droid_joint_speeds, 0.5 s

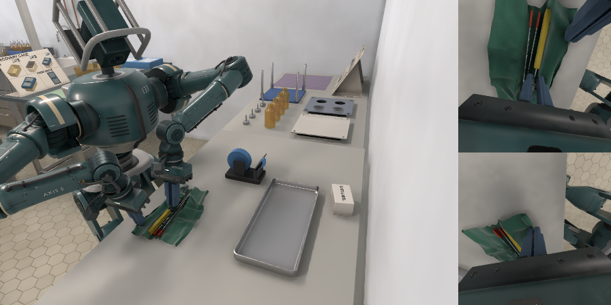R joints 73 63 -76 131 93 -81 -39, 325 -173 904, -7 27 -96, -97 -26 0, 2. L joints 107 8 -109 110 -83 59 24, 344 -67 908, 5 -19 -98, -96 -26 0, 10. Torso joints 354. Base. Camera 933 -485 1440, -57 67 -48, 77 63 -5

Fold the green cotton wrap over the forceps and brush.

[0.00, 0.00, 0.00, -0.01, 0.00, 0.00, 0.00, 0.98, -0.03, -0.01, -0.03, -0.02, -0.03, -0.02, 0.00, 0.91, 0.000, 0.000, 0.000, 0.000]
